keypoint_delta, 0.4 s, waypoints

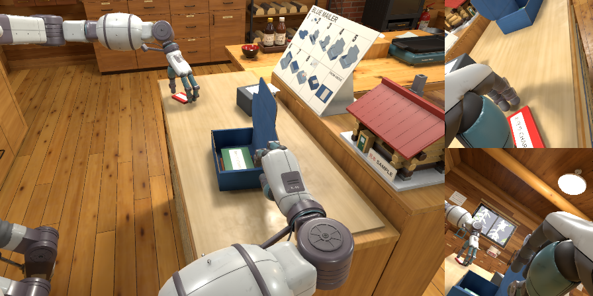R 88 442 548, -14 57 81, -9 -82 56, 14, tips 21 41 153, 30 75 155, 6 76 155. L -172 573 1221, 1 100 -1, -70 1 71, 99, tips 21 2 153, 30 -118 155, 6 -118 155. Base. Camera 1388, 0 57 82, 100 1 0

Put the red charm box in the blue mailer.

R500500500500496503500504498t500500500i500500500m501501500 L500510501497499503503499497t500499500i500500500m500501500 B500500500
